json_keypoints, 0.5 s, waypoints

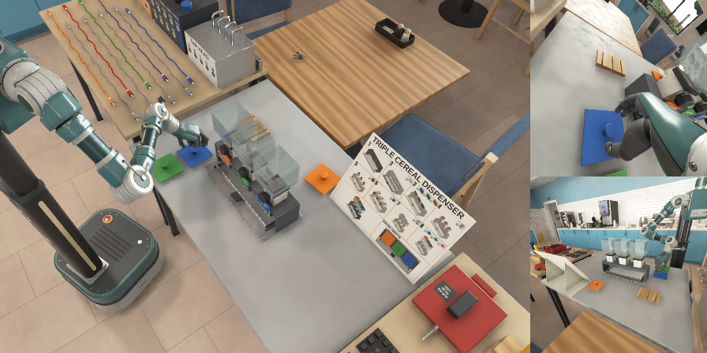R 420 -299 63, 0 0 -100, 70 -71 0, 58, tips 15 12 124, 24 85 126, 6 85 125, -10 40 66, -21 39 60. Base. Camera -283 -1125 1320, 48 33 -82, 57 -82 0
{"arm": {"points": [420.2, -298.5, 182.8, 392.8, -270.9, 62.7, 447.8, -326.5, 62.9], "thumb": [14.9, 11.6, 124.2], "index": [23.7, 85.0, 125.5], "middle": [6.0, 84.7, 125.2], "ring": [-9.8, 40.3, 66.2], "little": [-20.9, 38.6, 59.7]}, "base": [0.0, 0.0, 0.000]}

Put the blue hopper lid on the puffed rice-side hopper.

{"arm": {"points": [419.9, -298.7, 148.3, 395.7, -274.5, 28.2, 444.3, -323.6, 28.4], "thumb": [14.8, 16.4, 124.2], "index": [23.9, 81.7, 125.6], "middle": [6.1, 80.5, 125.1], "ring": [-9.9, 40.4, 65.2], "little": [-21.0, 39.6, 59.3]}, "base": [0.1, -0.8, 0.000]}
